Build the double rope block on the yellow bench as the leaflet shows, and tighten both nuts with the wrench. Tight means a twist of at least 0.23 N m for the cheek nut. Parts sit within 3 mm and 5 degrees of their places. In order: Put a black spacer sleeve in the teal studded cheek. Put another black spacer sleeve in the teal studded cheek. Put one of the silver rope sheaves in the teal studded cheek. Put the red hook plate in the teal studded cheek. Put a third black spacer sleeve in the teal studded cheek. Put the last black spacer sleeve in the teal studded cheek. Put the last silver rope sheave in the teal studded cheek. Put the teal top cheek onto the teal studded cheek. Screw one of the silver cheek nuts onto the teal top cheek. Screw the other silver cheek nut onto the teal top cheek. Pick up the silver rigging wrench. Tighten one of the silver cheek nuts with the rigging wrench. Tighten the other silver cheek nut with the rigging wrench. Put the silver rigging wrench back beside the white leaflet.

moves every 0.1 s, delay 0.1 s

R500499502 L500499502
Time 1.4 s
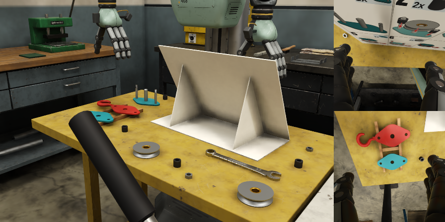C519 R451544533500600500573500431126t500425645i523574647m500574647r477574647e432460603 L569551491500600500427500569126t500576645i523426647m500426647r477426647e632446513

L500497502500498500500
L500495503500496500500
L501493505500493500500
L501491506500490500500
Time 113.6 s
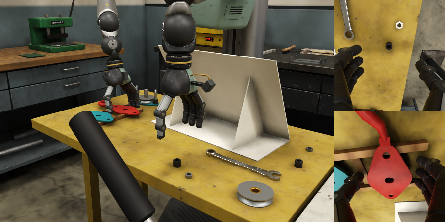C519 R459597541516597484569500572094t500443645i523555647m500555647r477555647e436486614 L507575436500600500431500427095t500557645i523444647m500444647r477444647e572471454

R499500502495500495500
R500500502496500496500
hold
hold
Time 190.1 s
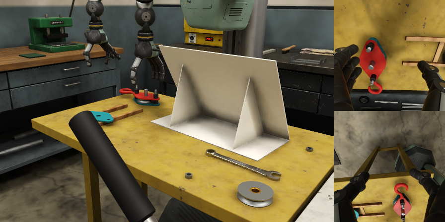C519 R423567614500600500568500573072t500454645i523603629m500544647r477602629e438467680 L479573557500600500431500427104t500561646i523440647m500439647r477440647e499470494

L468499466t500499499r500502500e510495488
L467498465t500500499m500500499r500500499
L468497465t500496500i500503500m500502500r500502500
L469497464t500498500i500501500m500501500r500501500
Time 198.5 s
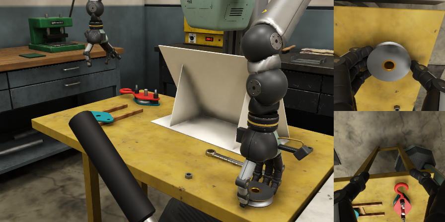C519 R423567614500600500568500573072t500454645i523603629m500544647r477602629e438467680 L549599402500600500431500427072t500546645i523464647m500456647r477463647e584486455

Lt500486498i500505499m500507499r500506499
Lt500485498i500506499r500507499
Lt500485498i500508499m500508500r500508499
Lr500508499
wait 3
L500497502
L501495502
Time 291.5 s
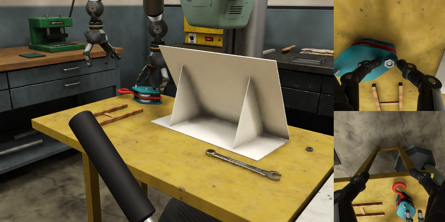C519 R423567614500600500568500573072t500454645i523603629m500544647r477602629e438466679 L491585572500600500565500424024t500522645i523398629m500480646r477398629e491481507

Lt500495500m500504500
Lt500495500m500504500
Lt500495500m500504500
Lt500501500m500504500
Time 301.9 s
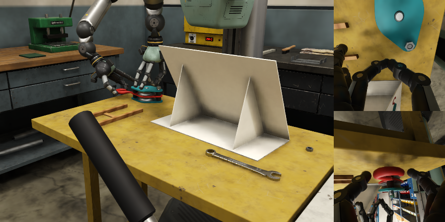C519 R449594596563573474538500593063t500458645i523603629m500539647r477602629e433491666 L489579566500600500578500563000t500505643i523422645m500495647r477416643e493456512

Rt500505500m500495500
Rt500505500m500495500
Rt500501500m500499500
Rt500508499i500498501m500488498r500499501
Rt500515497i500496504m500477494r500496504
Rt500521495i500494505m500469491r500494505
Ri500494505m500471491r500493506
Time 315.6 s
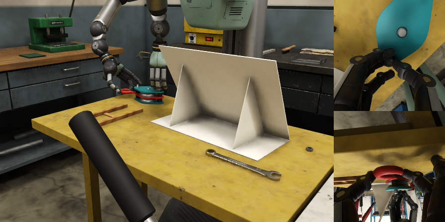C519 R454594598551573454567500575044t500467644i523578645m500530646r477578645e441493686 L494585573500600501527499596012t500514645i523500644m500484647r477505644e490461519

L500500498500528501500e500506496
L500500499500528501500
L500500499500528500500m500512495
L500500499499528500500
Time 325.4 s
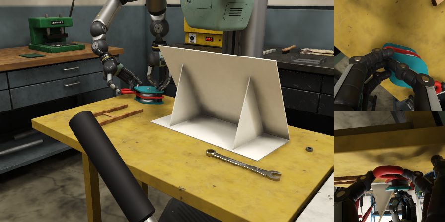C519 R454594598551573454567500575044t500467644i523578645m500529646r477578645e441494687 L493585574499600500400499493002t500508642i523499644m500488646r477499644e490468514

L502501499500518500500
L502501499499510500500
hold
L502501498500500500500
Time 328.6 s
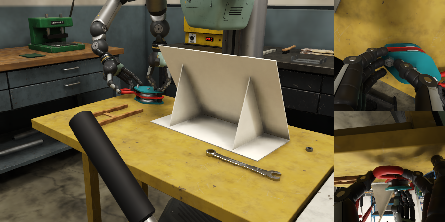C519 R454594598551573454567500574044t500467644i523578645m500529646r477578645e441493686 L494585573499600500401499516015t500517646i523490647m500485647r477490647e490467515

Li500506500r500506500
Lt500495498i500501499m500502499r500501499
Lt500492497i500501498m500503499r500501498
Lt500491497m500504499
hold
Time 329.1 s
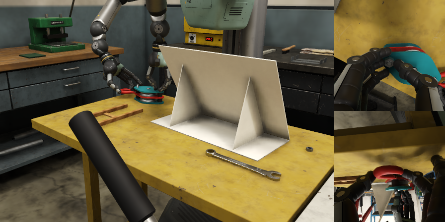C519 R454594598551573454567500575044t500467644i523578645m500529646r477578645e441493686 L494585573499600500401499515013t500516645i523494645m500485646r477495645e490467515

Lt500493498
Lt500494498
hold
L502500499500505500500
L502500499500511500500
L502500499500518500500
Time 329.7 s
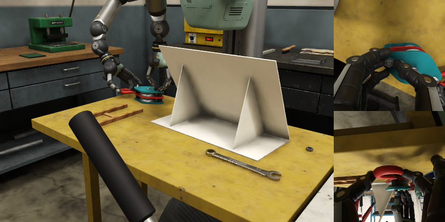C519 R454594598551573454567500575044t500467644i523578645m500529646r477578645e441493686 L493585573499600500402499521013t500515645i523494645m500484646r477495645e490467515

L502500500500522500500
L502500500500524500500e500492506
L502499499500525500500
L502499499500525500500
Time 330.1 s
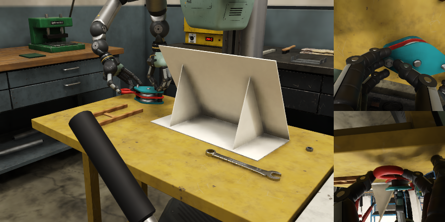C519 R454594598551573454567500575044t500467644i523578645m500529646r477578645e441494687 L493585573499600500414499552013t500515645i523494645m500484646r477495645e490465517

L502500499500525500500
L502500499500525500500
L502500499500525500500
L502500498500525501500
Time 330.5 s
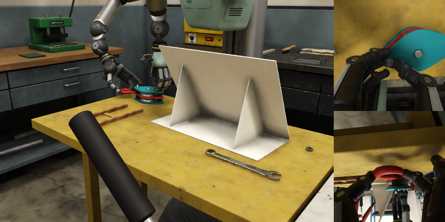C519 R454594598551573454567500574044t500467644i523578645m500529646r477578645e441494687 L494585573500600500440500580013t500515645i523494645m500484647r477495645e490462518

L502500498500525501500
L502500499500525500500
L502500499500524500500e499504496
L502499498500524500500
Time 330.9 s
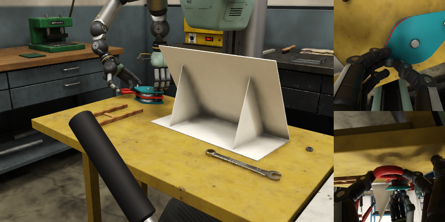C519 R454594598551573454567500574044t500467644i523578645m500529646r477578645e441494687 L494585573499600501474499596013t500515645i523494645m500485647r477495645e490460520

L501500498500525500500
L501500499500525500500t500493498
L501499500500525500500t500496499i500500501m500501500e500499502
Rt500520495m500473491 L501501500500525500500e500507496
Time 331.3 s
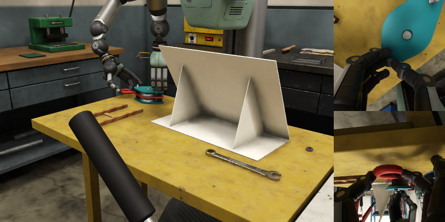C519 R454594598551573454567500574042t500468644i523578645m500528645r477578645e441493686 L494585573500600501511499599006t500511643i523494645m500487646r477495645e490460520

L501501499500525500500m500501500e500508494
L501500499500524501500i500501500
L501501499500524501500t500498499m500502499r500501500
L501501499499525500500
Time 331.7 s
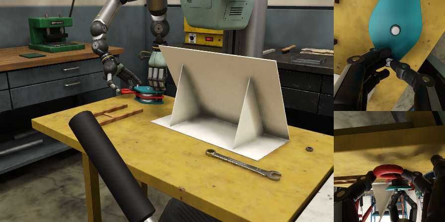C519 R454594598551573454567500574042t500468644i523578645m500528645r477578645e441493686 L493585573499600501547499588006t500510643i523494646m500487646r477495645e490461519

L501501499499525500500
L501501499500524500500e500506495
L501501499500524500500t500499501e500509492
L500501499500525500500r500499501
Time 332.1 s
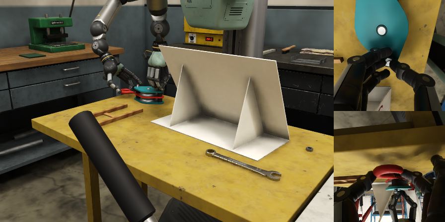C519 R454594598551573454567500574042t500468644i523578645m500528645r477578645e441494686 L493585573500600501576500565005t500509642i523495646m500486646r477496645e490461519

L500501499500524501500t500500501
L500502499500519501500
L501502499500513500500t500499500m500502500r500501500
L500502499500507500500
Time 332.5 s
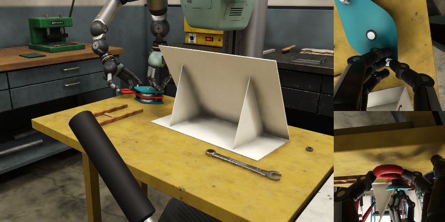C519 R454594598551573454567500574042t500468644i523578645m500528645r477578645e441494687 L493585573500600501593500537004t500509643i523495646m500487646r477494646e490460520

Li500501500
Lm500503500
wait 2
Lm500501500
Lt500501500i500499500m500499500
Lr500499500
Li500498500m500498500r500498500
L501501499t500502500i500498500
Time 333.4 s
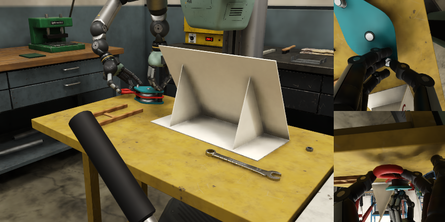C519 R454594598551573454567500574042t500468644i523578645m500528645r477578645e441494687 L493585573500600501594499533006t500509642i523495646m500485647r477495646e490460520

Lt500504500i500496500m500496499r500496500
Lt500511502i500490501m500493500r500490501
Lt500518503i500485501m500490500r500485501
Lt500524503i500484501m500489501r500484501
Lt500522502m500492500r500488500
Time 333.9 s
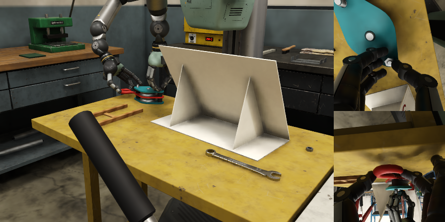C519 R454594598551573454567500574042t500468644i523578645m500528645r477578645e441494687 L493585572500600501594500533019t500516643i523486646m500479647r477487646e490460520

Lt500507501i500493500m500493500
Lt500499500i500496500m500495500
L500498500t500498500i500494500m500492500r500495500
L501496499t500503500i500490500m500489500r500492500
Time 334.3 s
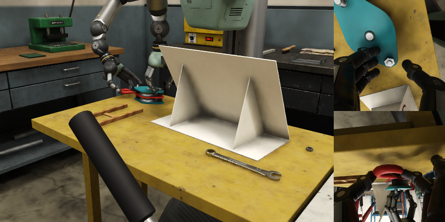C519 R454594598551573454567500574042t500468644i523578645m500528645r477578645e441494687 L493585573500600501594500533042t500531645i523475647m500472646r477475646e490460520

L501495499t500508500i500489500m500489500r500490500
L502495500t500509500i500490500r500490500
Li500494500m500497500
Lm500501500
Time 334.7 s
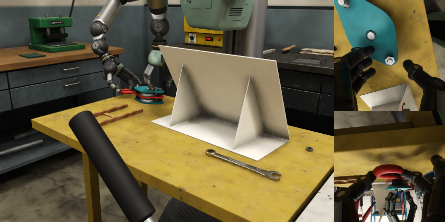C519 R454594598551573454567500574042t500468644i523578645m500528645r477578645e441494687 L493583573500600501594500533057t500536645i523465647m500461646r477466646e490459519

L501499499
Lm500502500
Lr500499500
Lt500506502i500491501m500496502r500491501
Lt500518503i500474501m500484503r500473501
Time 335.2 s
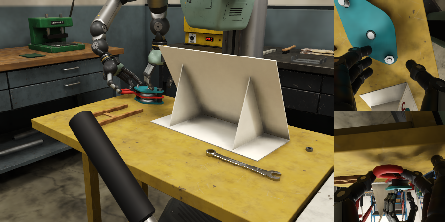C519 R454594598551573454567500574042t500468644i523578645m500528645r477578645e441494687 L493583573500600501594500533060t500539645i523462647m500461646r477462647e490458519

Lt500527502i500456495m500472501r500456496
Lt500528499i500452487m500470498r500452487
Lt500521498i500464485r500464485
Lr500480488
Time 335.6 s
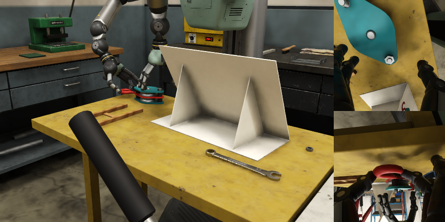C519 R454594598551573454567500574042t500468644i523578645m500528645r477578645e441494687 L493583573500600501594500533115t500565648i523416641m500433648r477415642e490458519

Lt500509497i500490493r500487490
Lt500504499i500493495
L501500500500499500500t500501499i500494495m500502500
L501500500500490500500t500496499m500506500
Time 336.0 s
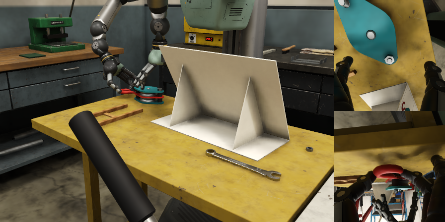C519 R454594598551573454567500574042t500468644i523578645m500528645r477578645e441494687 L493583573500600501594500534126t500575645i523400631m500427646r477399630e490458519

L501500500500478500500t500492500m500509500
L501499500500465500500t500490500m500510500
L501499500500455500500t500489500m500510500
L501500500500451500500t500491500m500511500
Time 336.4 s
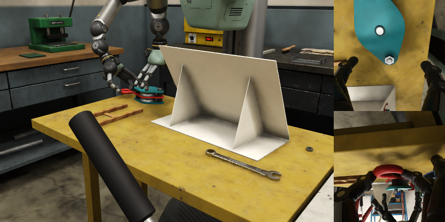C519 R454594598551573454567500574042t500468644i523578645m500528645r477578645e441494687 L493583573500600501573500568111t500566646i523398629m500437647r477398629e490461518

L501500500500450500500t500493499m500511500
L501499500500450500500t500494499m500512500e500509494
L502500499500450500500t500494500m500512499
L502500500500450501500t500493500m500512494
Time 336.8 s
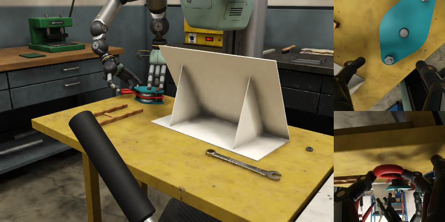C519 R454594598551573454567500574042t500468644i523578645m500528645r477578645e441494687 L493583573500600500505500600089t500558645i523398629m500451647r477398629e490466514

L501500500500451501500t500492500m500511490
L501499500500451500500t500491499m500511486
L501499500501449500500t500491497m500510489e501509494
L501500499500449500500t500490494m500510493
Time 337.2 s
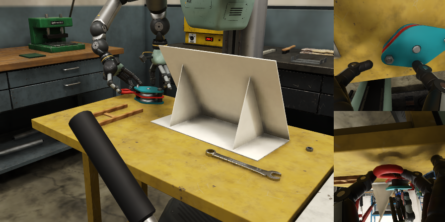C519 R454594598551573454567500574042t500468644i523578645m500528645r477578645e441494687 L494583573499600500435499576066t500550645i523398629m500466635r477398629e490471511

L501500499500450500500t500490491m500510497
L501499500500451500500t500490488m500506499
L501499500500451500500t500490489m500505500
L501500499500450500500t500490492m500503500e501508495
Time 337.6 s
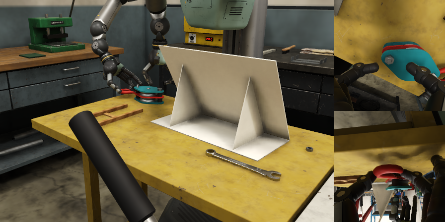C519 R454594598551573454567500574042t500468644i523578645m500528645r477578645e441493686 L494583573499600500400499510043t500536635i523398629m500476630r477398629e491475509

L502500499500450500500t500492496
L502500499500450500500t500493499
Rt500515496i500501499m500479494r500501500e498503497 L501500500500450500500t500494500e501507496
Re498501497 L501499500501450500500i500500501m500501499r500500501e500494501
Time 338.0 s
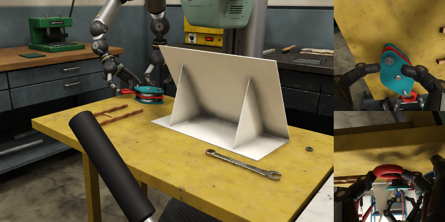C519 R454594598551573454567500574041t500468644i523578645m500528645r477578645e441493686 L494583573500600500422500437031t500527628i523398629m500478630r477398629e491480507

Ri500503498r500502499e500506499 L501499500500451500500t500495499i500503503m500505498r500503503
L501499500500450500500t500499500i500500501m500500501r500500501
Re499504497 L501499500500452500500m500501500e501501499
Ri500502499r500502499 L502500499500460500500t500500501i500499499m500498501r500499499e499490502
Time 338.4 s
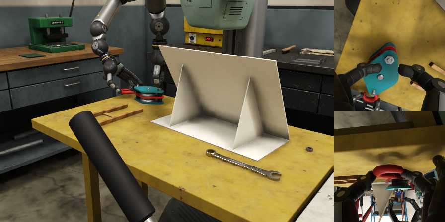C519 R454594598551573454567500574042t500468644i523580644m500528645r477580644e441494687 L493583574500600500486500401025t500523628i523398630m500480630r477398630e491480507

L502500499500472500500
L501499499500485500500i500498498r500498498
hold
hold
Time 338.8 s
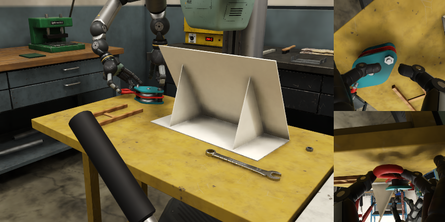C519 R454594598551573454567500574042t500468644i523582643m500528645r477581643e441494687 L493583573500600500522500402027t500524629i523400631m500479630r477400631e491478508

hold
L501501500
L501503500
L502506500
L502508500500501500500
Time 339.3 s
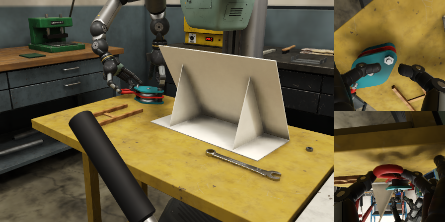C519 R454594598551573454567500574042t500468644i523582643m500528645r477581643e441494687 L493584573500600500522500402027t500523629i523399631m500479630r477400631e491479508

L501508500
L500508500
L500507500
L501505500
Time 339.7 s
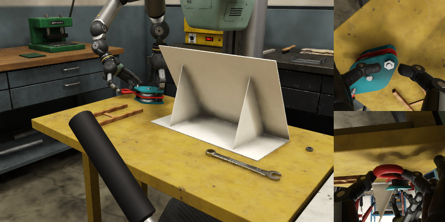C519 R454594598551573454567500574042t500468644i523582643m500528645r477581643e441494687 L493587573500600499521499402027t500523629i523399631m500479630r477400631e491482508

L501503500
L501503500
L501502499500501500500
hold
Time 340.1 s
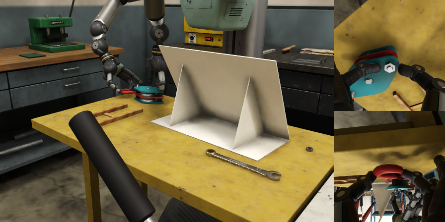C519 R454594597551573454567500574042t500468644i523582643m500528645r477581643e441494687 L493589573500600500521500402027t500523629i523399631m500479630r477400631e491483509

hold
hold
L501500500500501501500t500498500i500498498m500501500r500498498
Lt500495500m500505500
hold
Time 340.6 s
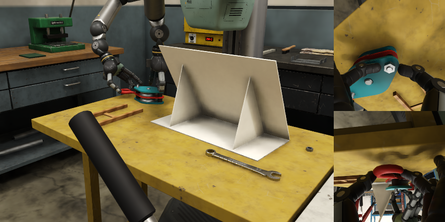C519 R454594597551573454567500574042t500468644i523582643m500528645r477581643e441494687 L493590573500600499520499402026t500523629i523400631m500479630r477400631e491483509

Lm500505500
Lt500497500m500505500
Lm500505500
Lt500497500m500502500
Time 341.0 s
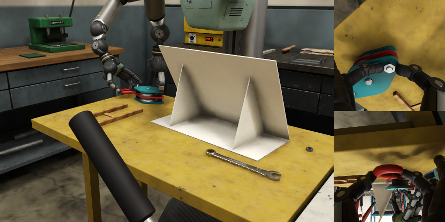C519 R454594597551573454567500574042t500468644i523582643m500528645r477581643e441494687 L493590573500600499519500402016t500518629i523400632m500485630r477400632e491483509

Lt500499500m500499500
Lt500500499i500498498m500503498r500498498
Lt500498498i500501500m500506497r500501500
Lt500497498i500504503m500509496r500504503
Li500506505r500506505
Lt500496499i500505504r500505504
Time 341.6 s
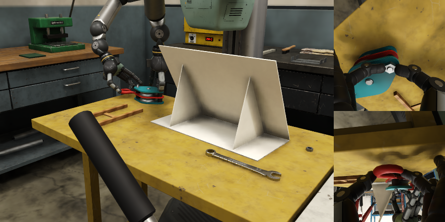C519 R454594598551573454567500574042t500468644i523582643m500528645r477581643e441494687 L493590574500600499519500402013t500517628i523405636m500487630r477405636e491483509

L502499499501503500500i500503502r500503502
L502499499501508500500i500503502r500503502
L501500499500515500500t500496498e499493502
L501500499500521500500i500503502m500508496r500503502
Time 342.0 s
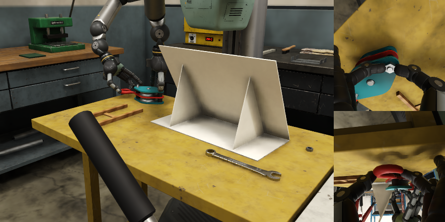C519 R454594597551573454567500574042t500468644i523582643m500528645r477581643e441494687 L493590574500600500511500401012t500517628i523410639m500487630r477410639e491483508

L501500499500525500500
L501499499500526500500
L501500499500526500500
L501500499500526500500
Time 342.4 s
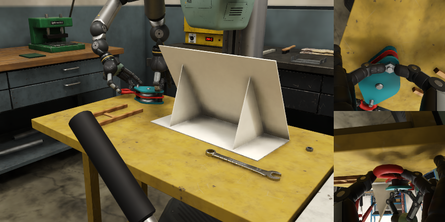C519 R454594598551573454567500574042t500468644i523582643m500528645r477581643e441494687 L493590574500600500473500404012t500517628i523413641m500487630r477413641e490480510

L501500499500526500500
L501500499500525500500
L501499499500526501500e499491504
L501499499500526501500
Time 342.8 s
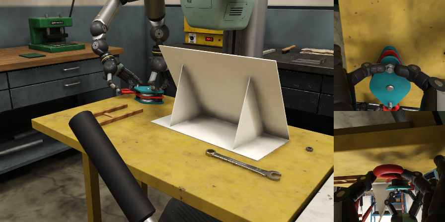C519 R454594597551573454567500574042t500468644i523582643m500528645r477581643e441494687 L493590574500600500437500422012t500517628i523413641m500487630r477413641e490478511

L501499499500525500500
L500499499500525500500
L500500499500526500500
L500500499500526500500e499492504
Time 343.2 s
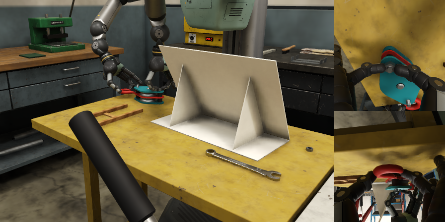C519 R454594597551573454567500574042t500468644i523582643m500528645r477581643e441494687 L494590574500600500412499452012t500517628i523413641m500487630r477413641e489475513

L500500499500526500500
L500500499500526500500
L500499500500526500500
L500499500500526501500
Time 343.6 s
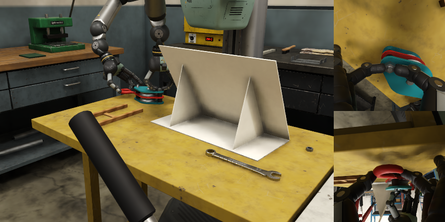C519 R454594598551573454567500574042t500468644i523582643m500528645r477581643e441494687 L494590573500600500400500490012t500517628i523413641m500487630r477413641e489472515

L500500500500526501500
L500500500500525500500e499492505
L500499500501525500500
L500500500501526500500
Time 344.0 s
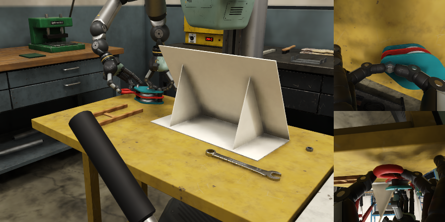C519 R454594598551573454567500574042t500468644i523582643m500528645r477581643e441494686 L494590573500600500404500530012t500517628i523413641m500487630r477413641e489469517

L500500500500526500500
L500499500500525500500
L500499500500522501500e501503497
L500500500500518501500
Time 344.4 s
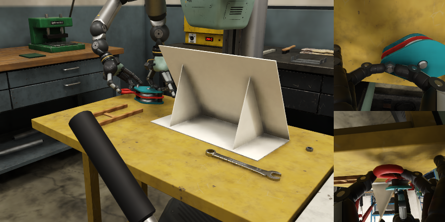C519 R454594598551573454567500574042t500468644i523582643m500528645r477581643e441493686 L494589573500600500423500564012t500517628i523413641m500487630r477413641e489466519

L500499501500511500500e500504497
L500499501500505500500
hold
hold
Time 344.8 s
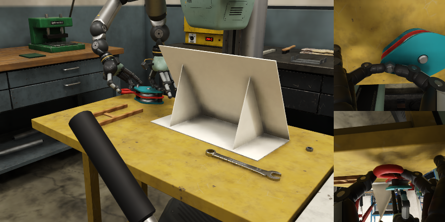C519 R454594597551573454567500574042t500468644i523582643m500528645r477581643e441494687 L494590573499600500433500575012t500517628i523413641m500487630r477413641e489468518

L500500501500510500500
L500500501500521500500
L500500500501525500500
L500500500501525500500e501501498
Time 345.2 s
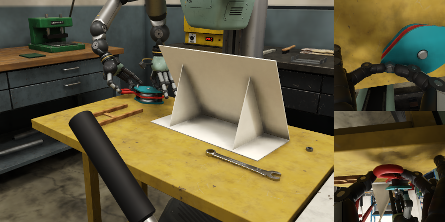C519 R454594597551573454567500574042t500468644i523582643m500528645r477581643e441494687 L494590573499600500450500587012t500517628i523413641m500487630r477413641e488467519

L500500501500525500500e500506495
L500499501500525500500
L500500501500520500500
L501500501500514500500
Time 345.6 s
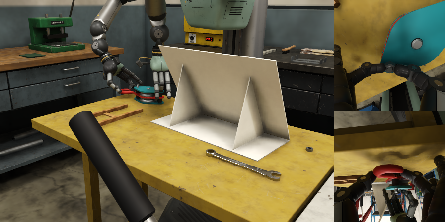C519 R454594597551573454567500574042t500468644i523582643m500528645r477581643e441494687 L494590573500600500486500599012t500517628i523413641m500487630r477413641e489468518

L501500501501507500500
L501500501501502500500
hold
hold
